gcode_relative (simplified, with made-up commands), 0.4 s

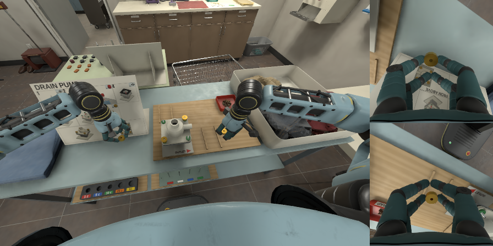R 365 -233 120, 1 0 -100, -43 90 0, 1, tips 18 -11 128, 19 6 126, -19 19 131, -19 -18 130. L 435 230 114, 0 0 -100, -44 90 0, 21, tips 19 18 131, 19 -19 131, -19 -7 127, -19 6 127. Base. Head -9 54. Camera 125 -11 582, 57 -9 -82, -15 -99 0

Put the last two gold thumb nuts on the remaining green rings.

T1 G91 G1 X4.4 Y36.4 Z17.4 A-0.3 B0.0 C16.2 S0.2
T2 G91 G1 X11.9 Y-43.5 Z18.6 A-0.2 B0.3 C16.0 S5.8
